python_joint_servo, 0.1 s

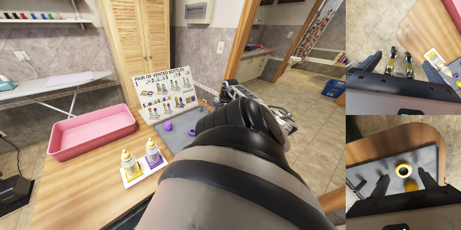R joints -50 49 69 74 -117 93 -111, 71 -699 49, 0 0 -100, -85 53 0, 77. L joints 113 22 -91 97 112 -94 76, 401 43 304, 0 0 -100, 0 -100 0, 110. Torso joints 481. Base. Head -63 39. Camera 79 -77 506, 36 -70 -62, -89 -45 0
right.servo_j([-0.872, 0.847, 1.208, 1.290, -2.049, 1.629, -1.946])
right.gripper.move(0.077)
left.servo_j([1.967, 0.388, -1.597, 1.697, 1.950, -1.646, 1.320])
left.gripper.move(0.110)
torso.move(0.481)
base.move(0.000, 0.000, 0.000)
head.move(-1.099, 0.674)

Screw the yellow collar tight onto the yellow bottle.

right.servo_j([-0.870, 0.846, 1.201, 1.283, -2.050, 1.620, -1.950])
right.gripper.move(0.074)
